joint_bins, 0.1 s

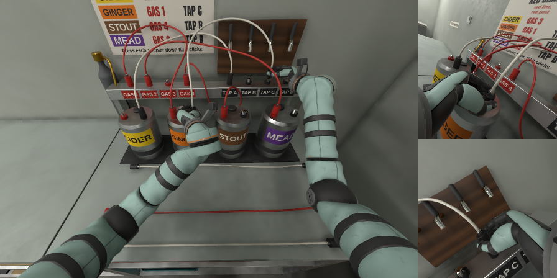R joints 65 20 16 72 43 -55 78, 807 -252 296, 63 75 -20, 76 -64 2, 17, tips 13 25 105, 18 54 105, 3 55 105. L joints 57 8 -31 97 -2 -109 167, 669 36 224, 91 -28 -31, -31 -95 -3, 12, tips 13 -29 104, 20 -51 105, 4 -56 105. Torso joints 177. Base. Head 0 32. Camera 217 -20 535, 70 1 -71, 0 -100 -2

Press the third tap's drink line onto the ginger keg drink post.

128 128 128 128 128 128 128 8 128 128 128 128 128 128 128 128 128 128 128 128 128 128 128 128 0 128 128 128 128 128 128 128 128 128 128 128 128 128 128 128
